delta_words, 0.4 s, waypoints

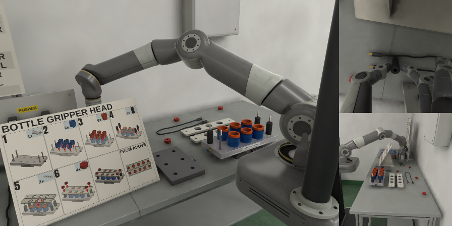R -306 474 916, -3 100 4, -80 0 -60, 18, tips 0 -22 175, 30 108 170, 0 19 178, -30 106 170. Base. Camera 524, -1 36 93, 100 4 0

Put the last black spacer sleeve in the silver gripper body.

R right 3 up 20 away 3 close 15t500508497i500494503m500485494r500490505 B500500500
